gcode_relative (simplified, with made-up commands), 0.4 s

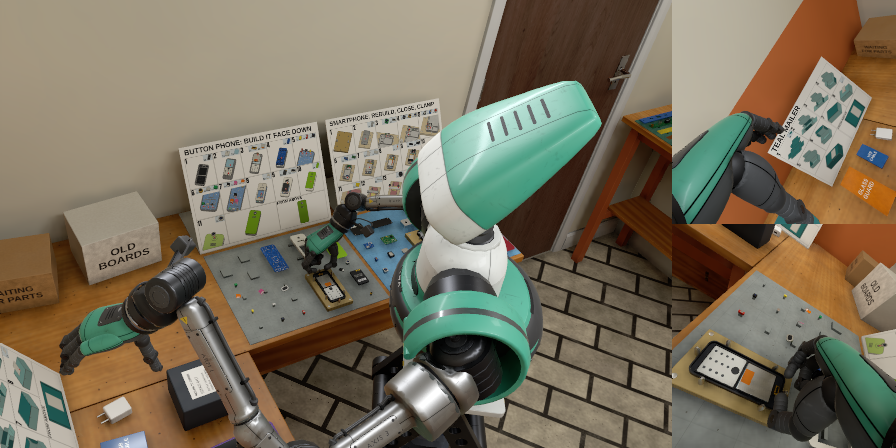R 258 -418 848, -5 12 -99, 86 51 2, 10, tips 18 29 106, 18 65 108, 6 43 74, -10 40 66, -21 39 60. L 530 277 1293, 0 0 -100, -100 0 0, 96, tips 15 12 123, 21 -106 124, 4 -106 125, -13 -107 122, -28 -104 102. Base. Camera 237 854 2098, 0 -76 -64, -99 -9 11

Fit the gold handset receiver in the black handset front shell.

T1 G91 G1 X-0.3 Y0.0 Z-9.4 A0.0 B0.0 C0.0 S3.1
T1 M100 (thumb) -0.1 3.7 0.2
T1 M100 (index) 0.7 -5.9 0.3
